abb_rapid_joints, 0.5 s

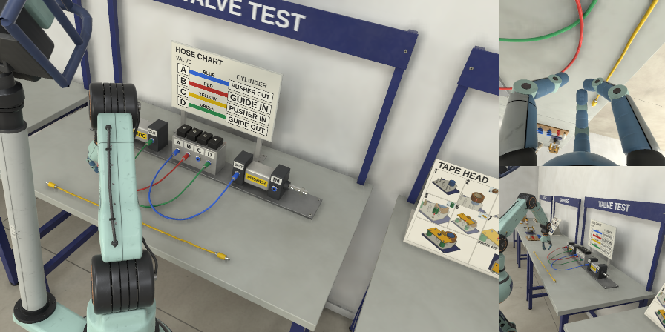R joints -46 37 90 5 33 -125, 398 464 97, 9 27 -96, -97 24 -2, 19, tips 0 -31 147, 8 5 147, -10 6 147. Torso joints 291. Base. Camera -432 -418 1032, 74 31 -60, 46 -88 11
MoveAbsJ [-45.6,36.9,90.5,5.0,32.9,-125.4], vmax, fine, tool0;
g_MoveTo 19.0;
Set_thumb [0.0,-30.6,146.6];
Set_index [8.4,5.5,146.6];
Set_middle [-10.2,6.0,146.7];
Set_torso [290.8];
Set_base [0.0,0.0,0.0];

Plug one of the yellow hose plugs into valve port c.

MoveAbsJ [-52.4,44.0,79.8,6.4,38.1,-132.7], vmax, fine, tool0;
Set_thumb [0.0,-30.4,146.6];
Set_index [8.4,6.0,146.5];
Set_middle [-10.5,6.0,146.4];
Set_base [-0.1,0.1,0.0];
